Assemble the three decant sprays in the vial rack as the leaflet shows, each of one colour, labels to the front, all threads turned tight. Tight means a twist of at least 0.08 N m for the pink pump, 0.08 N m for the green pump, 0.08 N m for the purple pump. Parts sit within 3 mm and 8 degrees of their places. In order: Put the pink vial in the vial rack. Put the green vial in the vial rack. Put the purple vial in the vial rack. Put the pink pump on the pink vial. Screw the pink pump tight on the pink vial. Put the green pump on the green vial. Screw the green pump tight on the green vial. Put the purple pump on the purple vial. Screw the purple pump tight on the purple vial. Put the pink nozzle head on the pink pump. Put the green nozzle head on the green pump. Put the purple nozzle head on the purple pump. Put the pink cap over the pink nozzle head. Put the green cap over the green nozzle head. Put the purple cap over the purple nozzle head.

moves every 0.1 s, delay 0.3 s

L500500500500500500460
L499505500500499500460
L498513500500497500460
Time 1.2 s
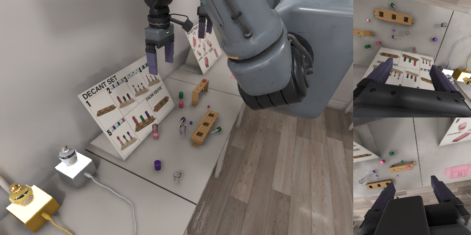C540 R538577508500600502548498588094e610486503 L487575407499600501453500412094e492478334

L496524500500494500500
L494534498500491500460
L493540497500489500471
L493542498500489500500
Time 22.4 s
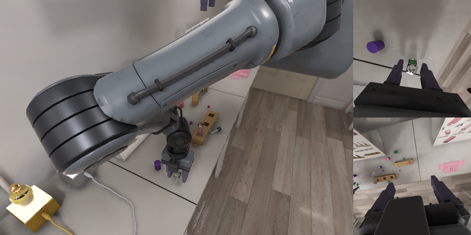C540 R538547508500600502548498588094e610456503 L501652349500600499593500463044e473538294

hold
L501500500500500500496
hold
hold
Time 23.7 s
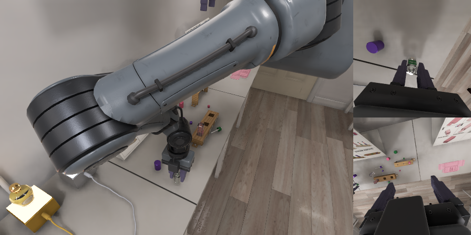C540 R538547508500600502548498588094e610456503 L501652349500600498593500463028e473538294

hold
L499500500500500500496
L500500500500500500505
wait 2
L500495501
L499490501
L499484500
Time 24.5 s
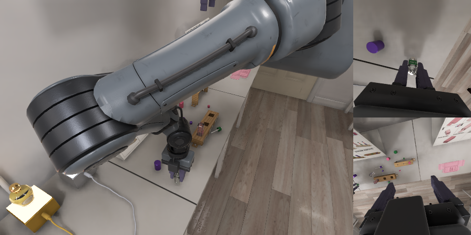C540 R538547508500600502548498588094e610456503 L501652349500600498593500463024e473538294

L500479501500501500500
L503475507500505500500
L506474514500510500500
L509479520500513500500
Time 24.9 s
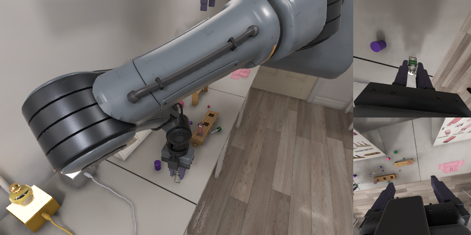C540 R538547508500600502548498588094e610456503 L501648349500600499593500463024e473536293

L510485523499516500500
L511488524499517500500e484500540
L511489524500517500500e487499539
L511490524500517500500e489499538
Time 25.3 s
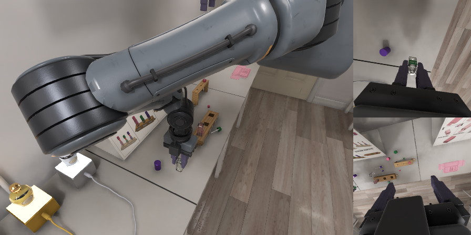C540 R538547508500600502548498588094e610456503 L503637355499600499587500451024e469533298

L511490525500517500500
L510490526500517500500
L510489526500517500500
L511489526500517500500e496492542
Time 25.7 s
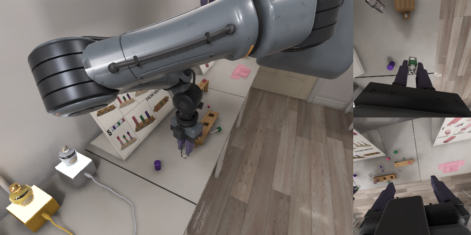C540 R538547508501600502548498588094e610456503 L508632365499600499571500430024e464533315

L512490525500517500500e498485546
L511491525500517500500e500486542
L511492524500516499500e504489537
L513494525500517499500e505484540
